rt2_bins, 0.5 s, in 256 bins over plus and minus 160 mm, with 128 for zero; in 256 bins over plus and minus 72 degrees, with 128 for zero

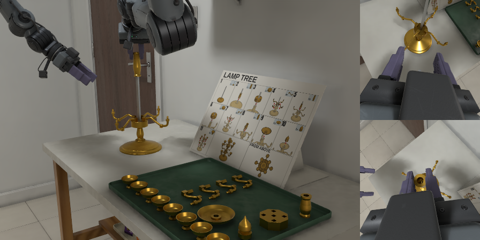R 418 183 329, 47 48 -74, 72 -69 1, 24. L 317 316 248, 47 -61 -64, -79 -61 0, 60. Base. Camera -497 -855 450, 71 66 -25, 67 -74 -2

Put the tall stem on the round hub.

0 127 128 120 128 128 128 254 128 128 128 128 128 128 92 128 128 128
